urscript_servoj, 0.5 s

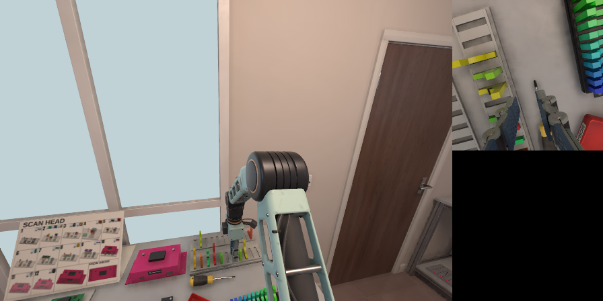R joints 6 32 6 104 -5 44 92, 518 -17 125, 0 0 -100, -100 1 0, 27. Torso joints 453. Base. Camera 12 117 757, 94 -18 -28, -19 -98 0
servoj([0.1080, 0.5669, 0.0973, 1.8090, -0.0811, 0.7719, 1.6138])
rq_move(205)
set_torso([0.453])
set_base([0.000, 0.000, 0.0000])

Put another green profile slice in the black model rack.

servoj([0.0254, 0.7194, 0.1248, 1.6322, -0.1172, 0.7965, 1.7219])
